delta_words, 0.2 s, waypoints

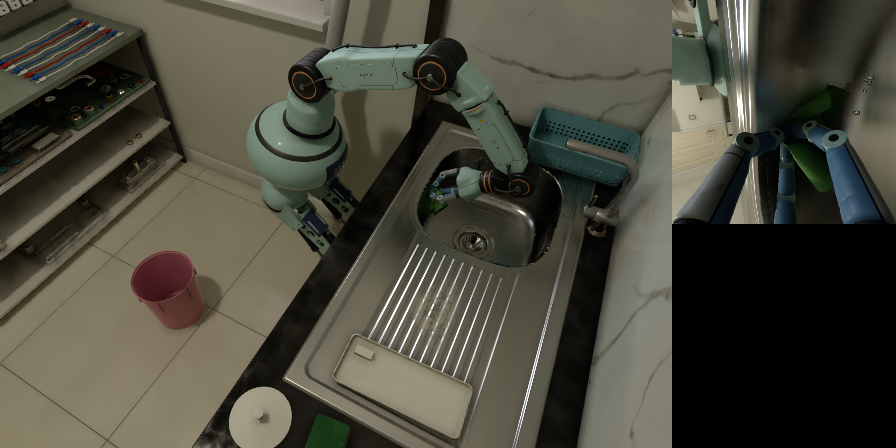R 275 911 895, -74 53 41, 22 77 -60, 6, tips 0 0 146, 9 12 147, -12 12 142. Base. Camera 1714, -1 77 64, 100 1 0

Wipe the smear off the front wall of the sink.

R left 16 down 1 near 28 tipaway 0 open 9t500523484i472476476m512488491
